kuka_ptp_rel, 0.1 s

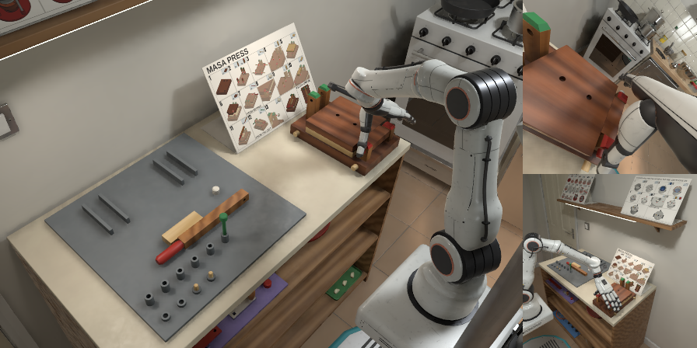R joints 23 13 112 -58 59 74, 511 -302 76, -6 6 -100, 4 -100 -6, 136, tips 2 -24 169, 38 203 138, 6 212 151, -25 205 139, -55 176 120. Torso joints 480. Base. Camera -72 761 1070, 51 -50 -71, -70 -72 1

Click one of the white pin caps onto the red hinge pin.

SET_thumb({thumb_x -3.5, thumb_y 0.0, thumb_z -0.5})
